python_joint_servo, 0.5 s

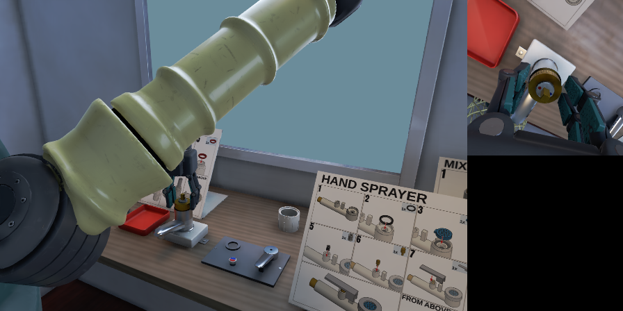R joints 136 40 33 126 -73 -53 -117, 591 -207 119, 0 0 -100, 0 -100 0, 56. Torso joints 629. Base. Camera -213 -502 556, 93 17 -34, 18 -98 1
arm.servo_j([2.365, 0.692, 0.573, 2.200, -1.268, -0.930, -2.036])
arm.gripper.move(0.056)
torso.move(0.629)
base.move(0.000, 0.000, 0.000)

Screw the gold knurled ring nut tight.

arm.servo_j([2.354, 0.706, 0.588, 2.199, -1.279, -0.944, -2.190])
arm.gripper.move(0.041)
